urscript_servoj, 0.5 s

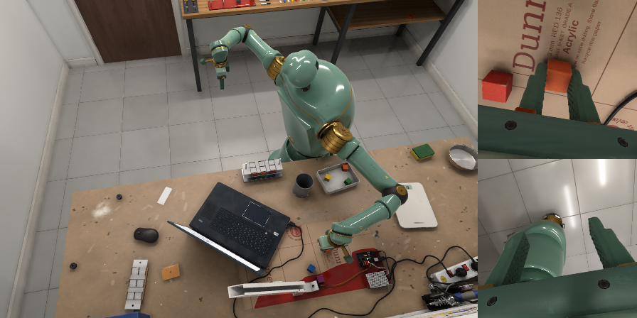R joints 137 88 -96 128 -126 135 9, 399 -389 911, 0 0 -100, -29 -96 0, 68. L joints 132 110 -110 108 122 -116 -69, 352 579 783, 0 0 -100, 96 -27 0, 24. Torso joints 141. Base. Camera 838 717 2036, -23 -47 -85, -90 44 0
servoj([2.3853, 1.5321, -1.6712, 2.2320, -2.1935, 2.3514, 0.1514]) # right
rq_move(97) # right
servoj([2.3083, 1.9276, -1.9166, 1.8860, 2.1220, -2.0160, -1.1991]) # left
rq_move(200) # left
set_torso([0.141])
set_base([0.000, 0.000, 0.0000])

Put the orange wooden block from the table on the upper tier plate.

servoj([2.2911, 1.9202, -1.8708, 1.8865, 2.1602, -2.0549, -1.1750]) # left
rq_move(255) # left
